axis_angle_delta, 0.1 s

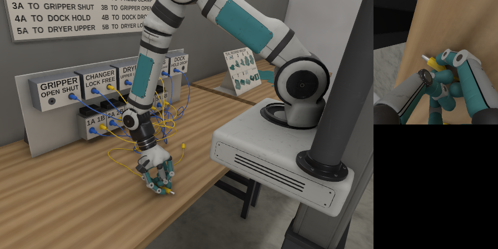R 339 144 16, -50 -6 -86, 77 -49 -41, 31, tips 0 28 98, 14 -6 146, 16 22 108, -9 12 146, 15 5 118. Base. Camera -81 675 593, 51 -74 -45, -80 -60 9

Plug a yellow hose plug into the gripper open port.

position: 0.0 0.0 -0.1; gripper: 1.5; thumb: 0.0 -0.1 0.2; index: -1.6 0.8 -0.9; middle: 0.0 0.0 0.0; ring: 1.1 -1.1 -0.7; little: 0.1 0.0 -0.1
base: 0.0 0.0 0.0
